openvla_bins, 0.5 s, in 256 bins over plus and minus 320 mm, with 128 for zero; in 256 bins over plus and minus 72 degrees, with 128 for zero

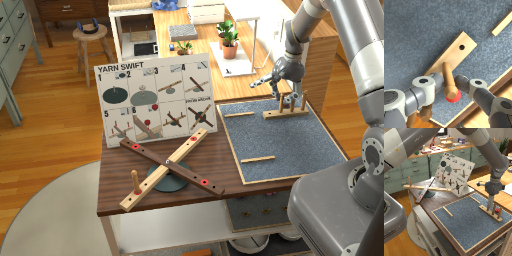R 351 -117 1362, -2 74 67, -73 -47 50, 12, tips 0 -18 176, 30 125 157, 0 18 179, -30 123 158. Base. Camera 885, -4 -77 -64

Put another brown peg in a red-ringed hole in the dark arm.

127 117 119 128 128 128 0 128 131 126 128 124 131 128 122 125 128 123 132 128 128 128
